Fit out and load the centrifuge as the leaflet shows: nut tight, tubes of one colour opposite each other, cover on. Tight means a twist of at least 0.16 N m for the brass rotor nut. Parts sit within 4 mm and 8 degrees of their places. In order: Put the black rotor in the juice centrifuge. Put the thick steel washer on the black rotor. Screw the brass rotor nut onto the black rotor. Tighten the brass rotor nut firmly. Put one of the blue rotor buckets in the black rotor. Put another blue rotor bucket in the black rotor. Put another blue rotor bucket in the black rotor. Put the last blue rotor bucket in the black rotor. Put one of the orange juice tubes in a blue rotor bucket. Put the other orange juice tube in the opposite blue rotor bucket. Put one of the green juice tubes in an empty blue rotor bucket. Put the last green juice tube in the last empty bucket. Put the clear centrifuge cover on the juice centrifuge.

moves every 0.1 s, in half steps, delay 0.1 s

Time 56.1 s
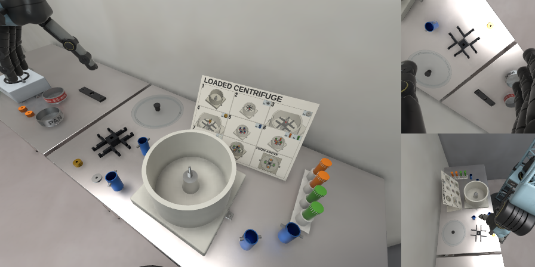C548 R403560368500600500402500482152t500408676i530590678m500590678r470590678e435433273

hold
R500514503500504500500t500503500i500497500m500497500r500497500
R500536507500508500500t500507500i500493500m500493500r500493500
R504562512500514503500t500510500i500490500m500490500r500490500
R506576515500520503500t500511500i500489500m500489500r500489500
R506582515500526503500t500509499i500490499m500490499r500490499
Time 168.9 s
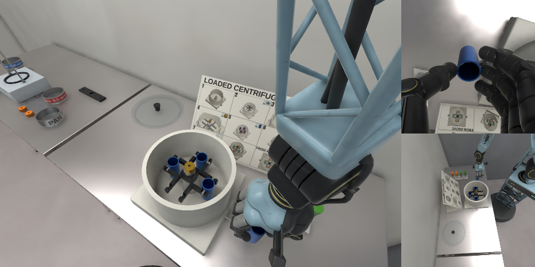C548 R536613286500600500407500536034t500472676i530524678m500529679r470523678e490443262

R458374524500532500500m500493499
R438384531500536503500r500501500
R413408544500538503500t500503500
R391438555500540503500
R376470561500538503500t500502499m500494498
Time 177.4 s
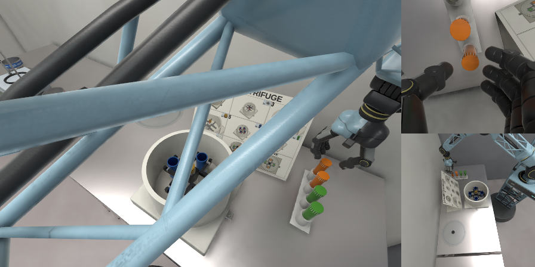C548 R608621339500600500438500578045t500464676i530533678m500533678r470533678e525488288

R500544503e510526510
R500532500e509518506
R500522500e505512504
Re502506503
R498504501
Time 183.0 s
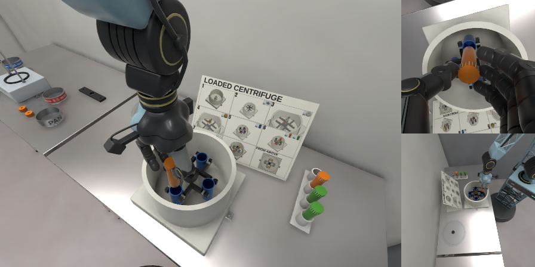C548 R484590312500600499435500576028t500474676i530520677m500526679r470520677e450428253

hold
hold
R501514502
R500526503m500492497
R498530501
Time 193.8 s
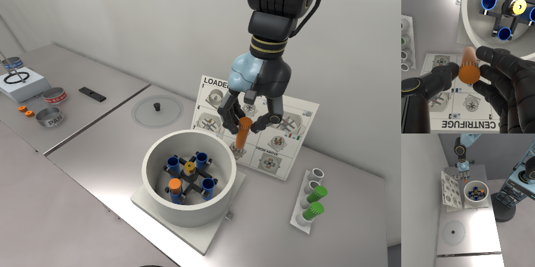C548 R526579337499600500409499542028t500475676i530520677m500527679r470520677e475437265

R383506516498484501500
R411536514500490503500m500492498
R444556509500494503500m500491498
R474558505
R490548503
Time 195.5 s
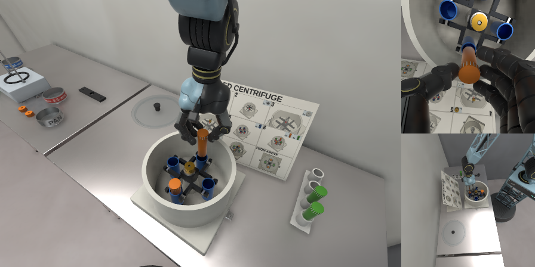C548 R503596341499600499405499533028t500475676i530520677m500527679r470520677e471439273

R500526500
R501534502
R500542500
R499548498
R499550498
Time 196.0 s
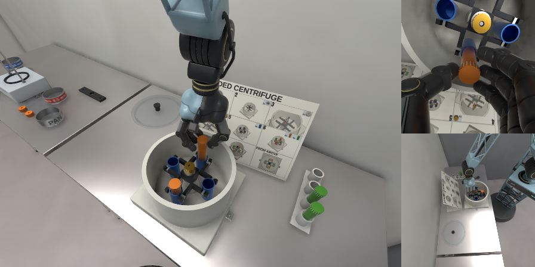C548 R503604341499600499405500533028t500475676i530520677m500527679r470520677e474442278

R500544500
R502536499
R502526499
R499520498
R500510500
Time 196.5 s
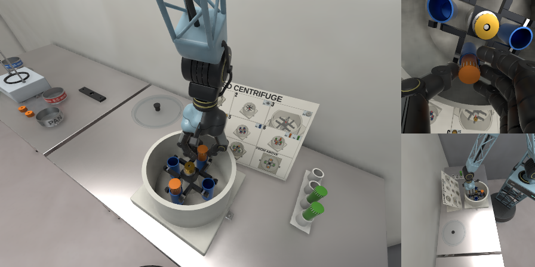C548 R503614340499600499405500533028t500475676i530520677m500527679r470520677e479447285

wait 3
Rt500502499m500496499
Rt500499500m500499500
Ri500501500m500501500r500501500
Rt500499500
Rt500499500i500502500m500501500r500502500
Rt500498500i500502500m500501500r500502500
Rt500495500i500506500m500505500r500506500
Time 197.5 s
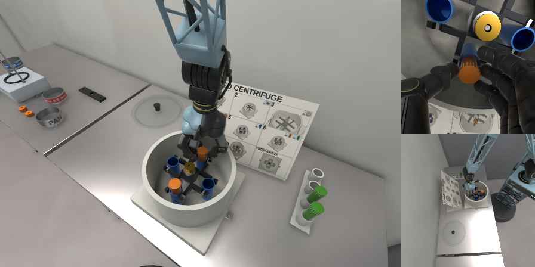C548 R503616340499600499405500533032t500473676i530522677m500528679r470521677e479448286

Rt500493499i500508500m500506499r500509500
Rt500494500i500508501m500504499r500508501
Rm500501499
Rm500499500
Rr500501500
R498492501i500501500m500499500r500501500
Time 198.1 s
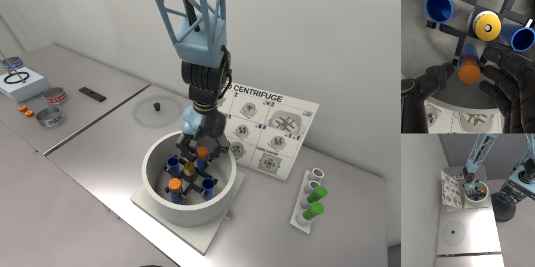C548 R503616340499600499405500533043t500466676i530530678m500533678r470530678e479448286

R497478500m500499500
R502452499t500498500i500503500m500501500r500503500
R509424496
R529416486
R559428469
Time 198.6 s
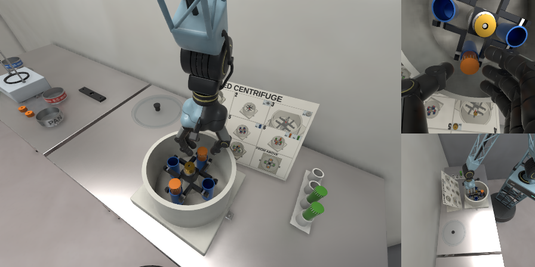C548 R503607340499600499405500533044t500465676i530533678m500533678r470533678e476443280

R591458455
R613486447
R620510447
R620526447
R621534448502500499500
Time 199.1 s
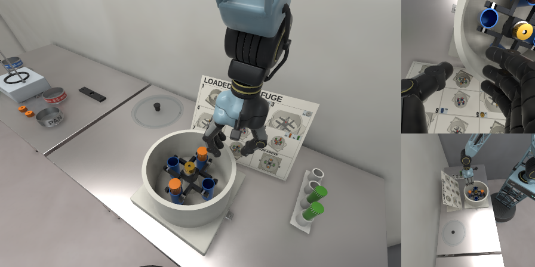C548 R525598329499600499405499532045t500464676i530534678m500533678r470534678e482441269

R620538447
R617540446
R615544448
R614546449
R614546449
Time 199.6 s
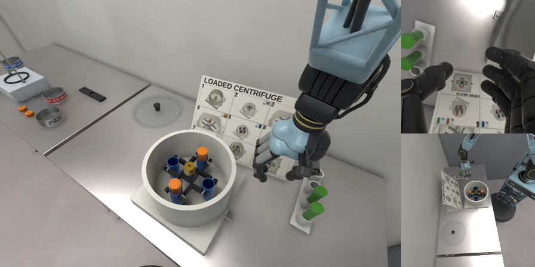C548 R555607316499600500405499532045t500464676i530534678m500533678r470534678e501450266

R608542451
R596538455
R573530464
R551520475
R529510486
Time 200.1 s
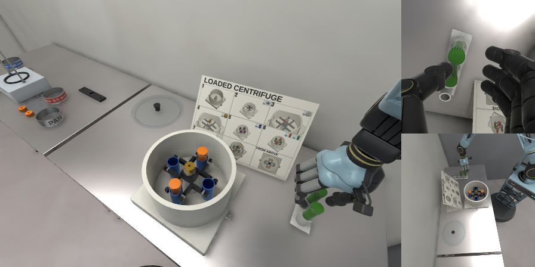C548 R581618304498600500405499532045t500464676i530534678m500533678r470534678e518462261

R512504493500500497500
hold
hold
hold
R500520500
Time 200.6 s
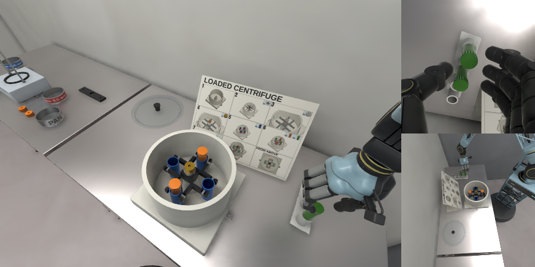C548 R584619302500600500405500532045t500464676i530534678m500533678r470534678e520464260

R500542500
R500550500
R500540500
R497526500
R497518500e501508512
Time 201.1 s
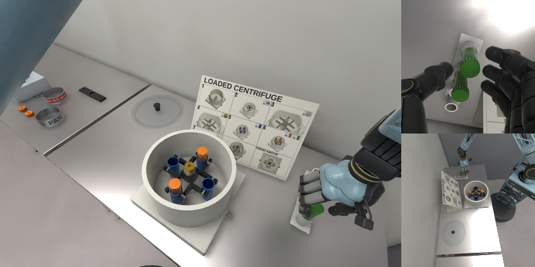C548 R585627302499600500405500532045t500464676i530534678m500533678r470534678e524469262

R498510501
hold
hold
Rt500503500i500498500m500498500r500498500
Rt500506500i500495500m500494500r500495500
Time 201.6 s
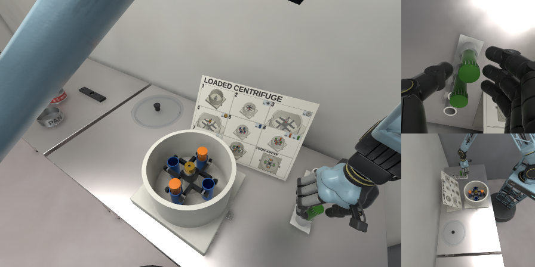C548 R584630302500600500405500532045t500464676i530534678m500533678r470534678e524470264

Rt500510500i500491500m500491500r500491500
Rt500506500i500494500m500495500r500494500
Rt500506500i500495500m500494500r500495500
Rt500502500i500499500m500499500r500499500
Rt500511496i500495498m500493498r500495498
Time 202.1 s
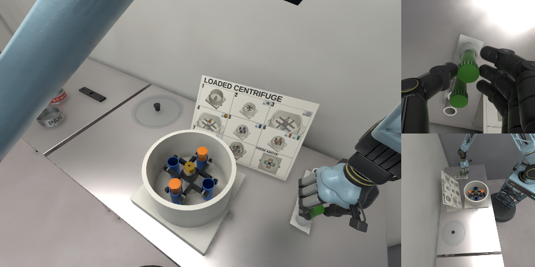C548 R584630302500600500405500532030t500472676i530526678m500526679r470526678e524470264

Rt500521492i500490497m500488496r500490497
Rt500523490i500489496m500486495r500489496
Rt500518493i500493498r500493498
R500496500t500513495
R500484500t500509497i500500501m500483496r500500501
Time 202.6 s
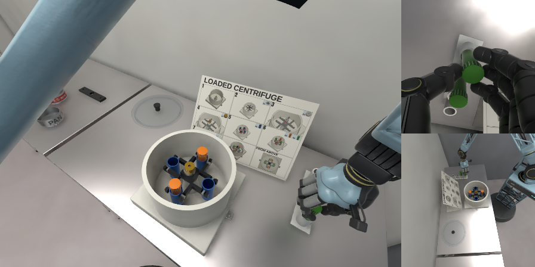C548 R584630302500600500405500532026t500480674i530515675m500530679r470515675e524470264

R499466498t500507498i500502501m500484496r500501501
R499438498t500506498i500502501m500485496r500502501
R500414500t500504499i500503501m500486497r500503501
R498414501t500503499i500503501m500487497r500503501
R498432501500500500500t500503499i500503501m500488497r500503501
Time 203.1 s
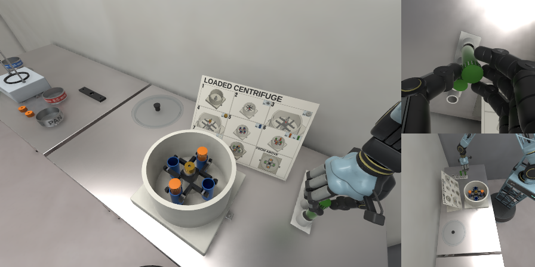C548 R584616302500600500405500532027t500479675i530517676m500529679r470517676e519463261

R498464501t500503499
Rt500503499i500502501m500488497r500502501
Rt500504499m500487497
Rt500505499
Rm500489497
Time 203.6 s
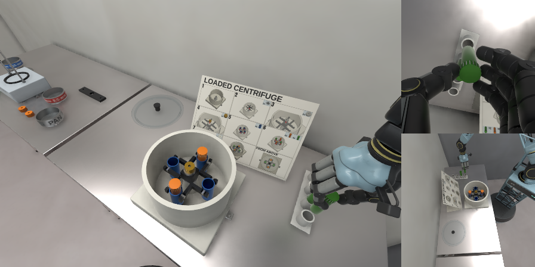C548 R584610302500600500405500532028t500476676i530520677m500527679r470520677e515459259

R488494501m500491497
R472482506
R444466511t500505499m500492498
R416450517t500504499r500501500
R397440521500486500500i500501500
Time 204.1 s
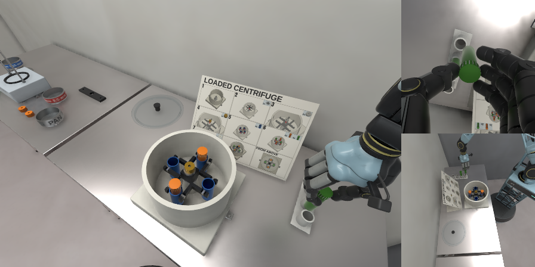C548 R577606304500600500405500532028t500475676i530520677m500527679r470520677e511455259

R389434522500466503500t500504499m500492498
R387434521498442504500t500503499r500501500
R388434523498424504500
R385436525498414504500m500491497
R383438524496410505500t500505498
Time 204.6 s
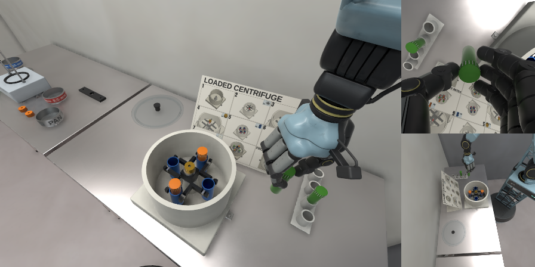C548 R549589310500600499401500490028t500475676i530521677m500527679r470521677e491441253

R381446523496416505500t500506498r500499500
R379454524496428505500t500507498i500499500m500491498
R382470525498448504500t500508498r500498500
R388490523i500498500
R408516520m500489497
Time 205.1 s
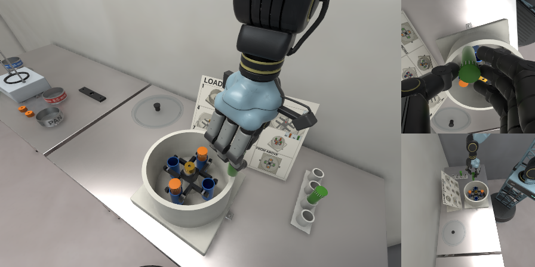C548 R519578316499600496424497435028t500476676i530520677m500527679r470520677e473432248

R438542513t500505498i500499500m500491497
R468554506t500503499i500501500r500501500
R488552501i500502500m500492498r500502500
R497538500t500503499m500493498
R500524500
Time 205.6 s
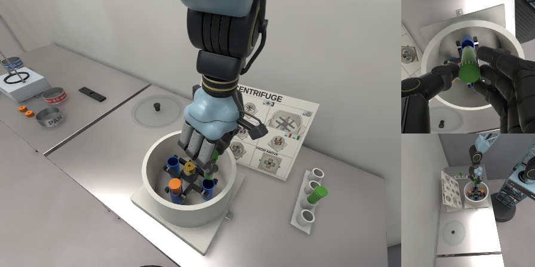C548 R507589318498600496424496435028t500475676i530521677m500527679r470521677e473433252

R500514500t500505499m500491498
Rt500507498i500499500m500490497r500499500
Rt500508498r500498500
hold
Rt500507498m500491498r500499500
R500502500t500505499m500492498r500501500
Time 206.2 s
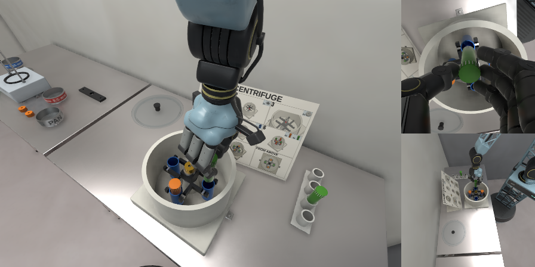C548 R507591318498600496424496435028t500475676i530520677m500527679r470520677e475434254

R499512498500498497500t500503499i500501500
R500526497502498496500m500493498r500502500
R500530497t500503499
R500526497502500499500t500503499i500501500
R500522500t500504499m500492498
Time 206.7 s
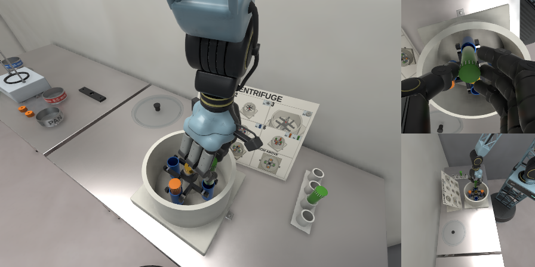C548 R507596317500600497424498434028t500475676i530521677m500527679r470521677e477435256

R498524501t500505498m500491497r500499500
R500534503t500506498i500499500
R500542500
R500550500r500499500
R499550498m500491498
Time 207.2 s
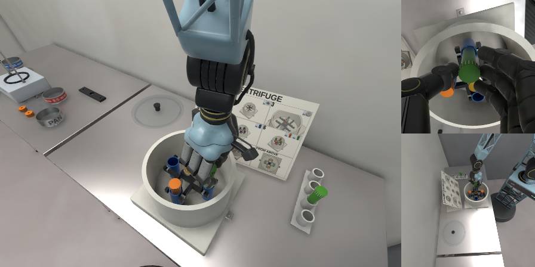C548 R508604318500600497424498435028t500475676i530521677m500526679r470521677e482438260

R500546500
R500536500
R500526497
R500518500
R500510500t500505499m500492498
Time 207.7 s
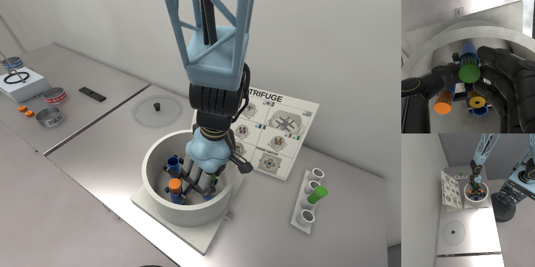C548 R508614317500600497424498435028t500475676i530521677m500526679r470520677e488444267

Rr500501500
Rt500504499
Ri500501500
Rm500493498
Rt500502499m500496499
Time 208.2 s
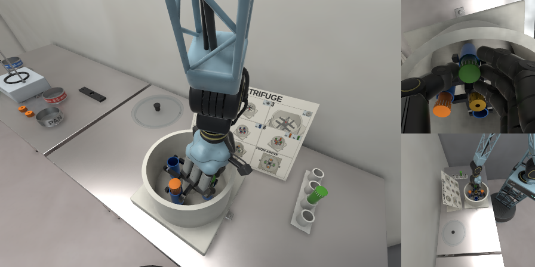C548 R508615318500600498424498434028t500475676i530521677m500527679r470521677e488444268

Rt500501500i500499500m500499500
Rt500499500i500499500m500501500
Ri500501500r500501500
Rt500498500i500502500m500501500r500502500
Ri500503500m500501500
Rt500494500i500505500m500505500r500505500
Rt500493499i500508500m500506499r500508500
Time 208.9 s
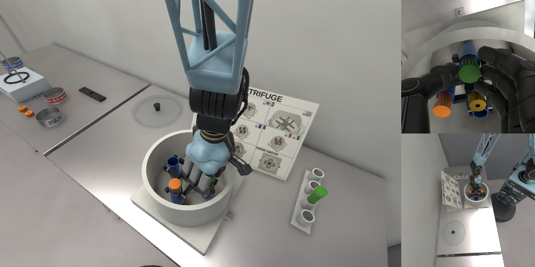C548 R508615317500600498424498434033t500473676i530523677m500529679r470523677e488444268

Ri500507501m500504499r500508501
Ri500505501m500501499
Ri500503501m500498500
hold
R500490500
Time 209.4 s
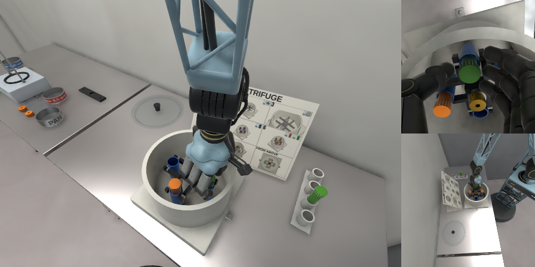C548 R508615317500600498424498434043t500466676i530531678m500532678r470531678e488444268

R499474498
R507448500500508500500t500498501i500503500m500502500r500503500
R520422500500524500500
R550422500500550500500t500498500i500502500r500502500
R583446498500578500500
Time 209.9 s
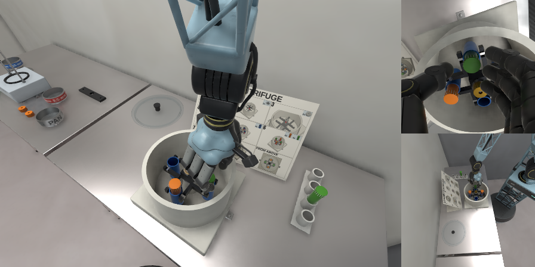C548 R510604317500600498418499443045t500465676i530533678m500533678r470533678e484440262

R605478497501600502500
R606498496501610502500
R598508495500612500500
R591512495500610497500
R588518498500610497500
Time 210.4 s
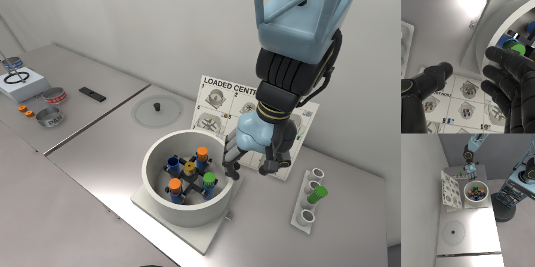C548 R535600316498600499404498529046t500464676i530534678m500533678r470533678e486441262

R585520497500610497500
R583520498499610498500
R585520497499610498500
R586520496499612498500
R588520498500612497500
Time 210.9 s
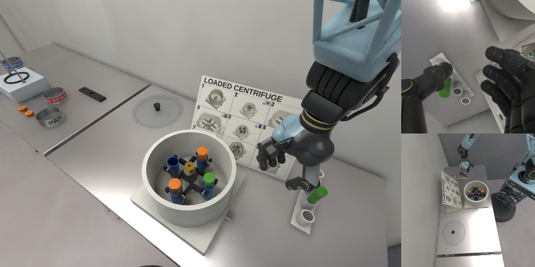C548 R557605316498600500470499596046t500464676i530534678m500533678r470533678e493448272

R592522497500610497500
R599526497499610498500
R603532499499602498500
R603538499499590498500
R585540497499562498500
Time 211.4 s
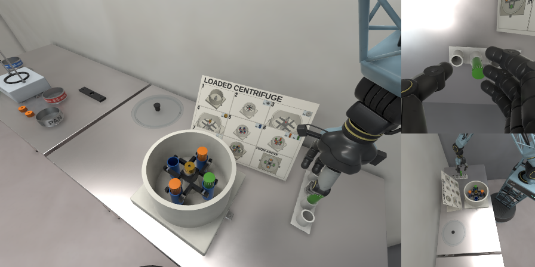C548 R582612315499600500560500580046t500464676i530534678m500534678r470533678e502461285

R556538496500530497500
R528530497500508497500
hold
hold
hold
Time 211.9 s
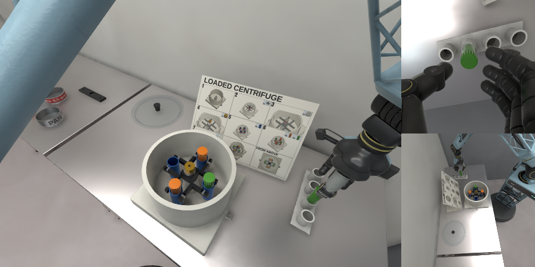C548 R592619315500600500576500565046t500464676i530534678m500534678r470533678e510472291

hold
R498522501
R500544500
R500554500
R502544499
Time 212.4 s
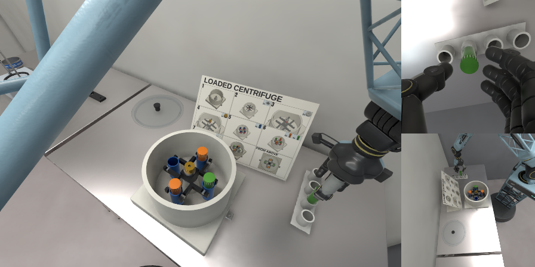C548 R592624315500600500576500566046t500464676i530534678m500534678r470533678e511474291

R499530498
R499520498
hold
hold
Rt500501500i500498500m500497500r500498500
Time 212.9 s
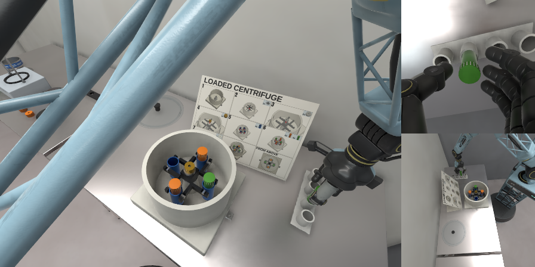C548 R592630315500600500576500565046t500464676i530534678m500534678r470533678e514478293

Rt500505500i500494500m500494500r500494500
Rt500508500i500491500m500491500r500491500
Rt500511500i500494500m500494500r500495500
R500500500t500505500i500494500m500494500r500494500
Rt500505500i500496500m500496500r500496500
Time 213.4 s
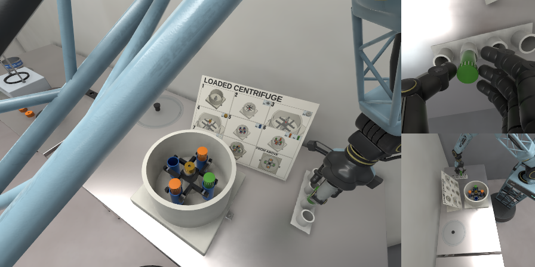C548 R592630315500600500576500566031t500472676i530526678m500526679r470526678e514478293

Rt500504499i500497499m500495499r500497499
Rt500515495i500493498m500490497r500493498
Rt500523491i500489496m500486495r500489496
Rt500519492i500492497m500487495r500492497
R500498500t500515495i500494499m500483495r500494499
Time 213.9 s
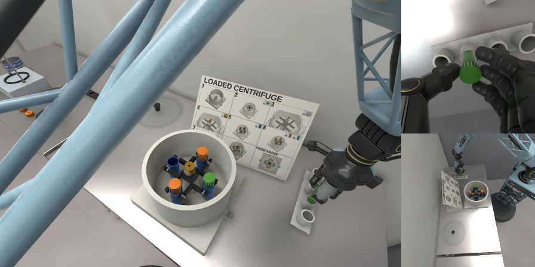C548 R592630315500600500576500566027t500478674i530516676m500528679r470516676e514478293

R500484500t500508497i500499500m500484496r500500501
R498466501t500505499i500501501m500484496r500502501
R498436501t500503500i500503501m500486497r500503501
R498416501t500501500i500505502m500487497r500504501
R500416500t500501500m500489497r500504501
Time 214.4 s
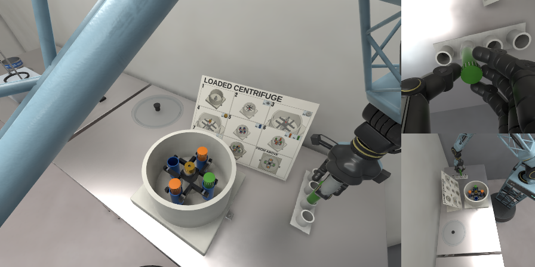C548 R592621315501600500575499566028t500478675i530515676m500529679r470516676e511474291

R499434498t500500499i500504501r500504501
R499464498t500501500i500503501m500492498r500503501
Rt500501500
Rt500505499i500501500m500491498
Rt500507498i500499500m500490498r500499500
